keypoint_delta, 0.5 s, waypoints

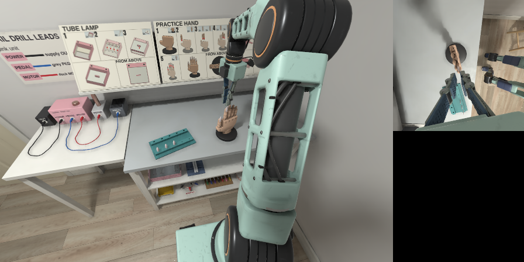R 143 406 591, 0 100 -1, 49 0 -87, 14. Camera 662, 0 72 69, 100 0 0

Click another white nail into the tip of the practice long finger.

R399494469497501504502501496
